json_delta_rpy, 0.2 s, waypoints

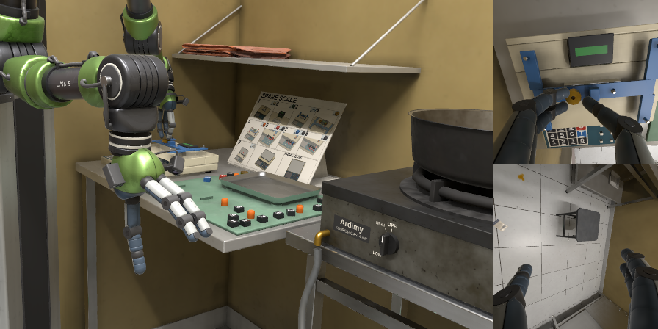R 335 -397 148, 48 -34 -81, 66 -47 59, 126, tips 0 -75 146, 12 74 147, -12 74 147. L 63 724 114, 0 0 -100, 58 -82 0, 19, tips 0 19 145, 12 -17 147, -12 -18 146. Base. Camera 498 -1076 423, -8 97 -21, 99 9 5

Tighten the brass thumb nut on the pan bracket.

{"right": {"position": {"x": -0.5, "y": 0.2, "z": 0.1}, "thumb": {"thumb_x": 0.0, "thumb_y": 0.1, "thumb_z": 0.0}, "index": {"index_x": 0.0, "index_y": -0.1, "index_z": 0.1}, "middle": {"middle_x": 0.0, "middle_y": -0.1, "middle_z": 0.0}}, "left": {"position": {"x": -0.2, "y": 2.0, "z": 0.0}, "rotation": {"roll": 0.6, "pitch": 0.2, "yaw": 47.6}, "thumb": {"thumb_x": 0.0, "thumb_y": 0.0, "thumb_z": -0.2}, "index": {"index_x": 0.0, "index_y": -0.1, "index_z": 0.0}, "middle": {"middle_x": 0.0, "middle_y": 0.6, "middle_z": -0.1}}, "base": {"forward": -0.2, "left": 0.2, "turn_left": 0.0}}
